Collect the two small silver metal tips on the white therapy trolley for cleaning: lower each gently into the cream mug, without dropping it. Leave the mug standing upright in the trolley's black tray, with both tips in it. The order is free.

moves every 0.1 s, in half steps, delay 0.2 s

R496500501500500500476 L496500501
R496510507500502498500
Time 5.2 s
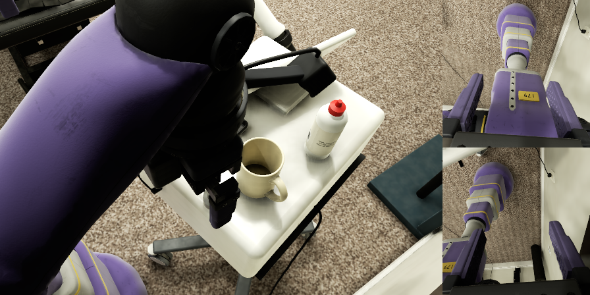C558 R497579289500600500556500417068e458558257 L436574349500600500556500417068e394554376

R498528518501504496500
R498548531503506495500
R502566542504508493500
R502578548504510491500
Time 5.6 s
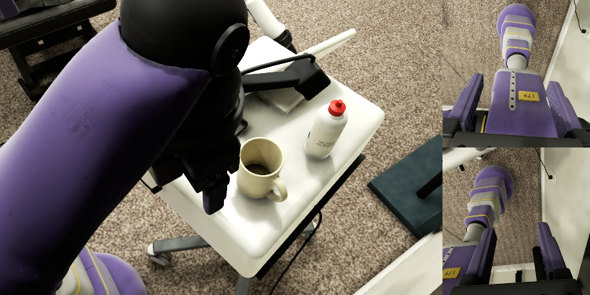C558 R497584292502600501554500416044e459559257 L436574349500600500556500417068e394554376

R503584552504510491500
R501584552506510491500
R502584550506512491500
R502582548506512491500
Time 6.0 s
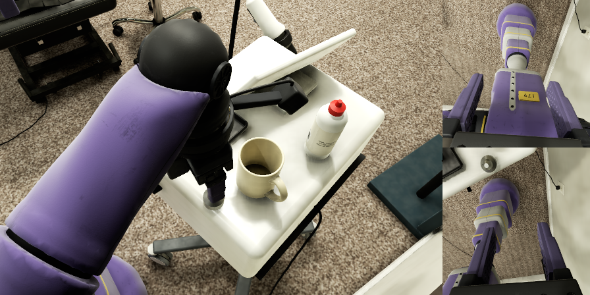C558 R499604304509600503547499412044e463566257 L436574349500600500556500417068e394554376

R504582550507510489500
R502582548507510489500
R499584543504510491500
R498582532504510491500
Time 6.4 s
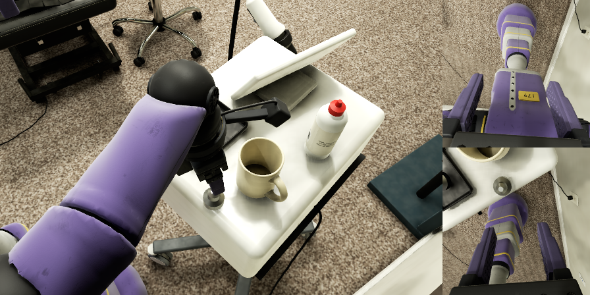C558 R500623315516598506539499408044e467571262 L436574349500600500556500417068e394554376

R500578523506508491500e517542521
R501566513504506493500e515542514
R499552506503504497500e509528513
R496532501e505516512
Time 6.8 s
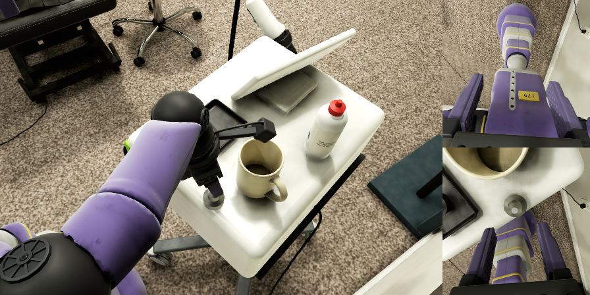C558 R501638320522597507534500406044e470576266 L436574349500600500556500417068e394554376

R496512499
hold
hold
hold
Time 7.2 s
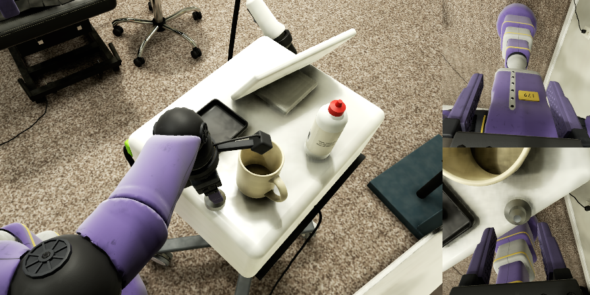C558 R501644321523597508532500405044e471580267 L436574349500600500556500417068e394554375

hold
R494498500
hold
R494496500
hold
